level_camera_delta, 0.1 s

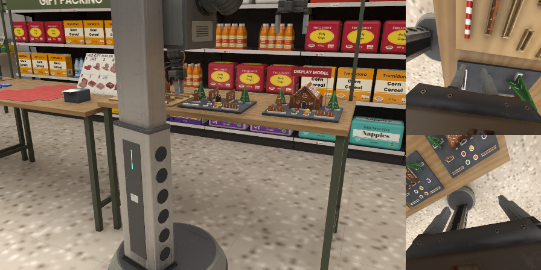R 366 37 1540, 0 100 0, 76 0 -65, 110. L -124 360 1874, 8 100 -5, 51 0 86, 34. Base. Camera 1285, 0 31 95, 100 0 0

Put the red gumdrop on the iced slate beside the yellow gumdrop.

R500500500500500500500 L449499526498502499500 B500500500
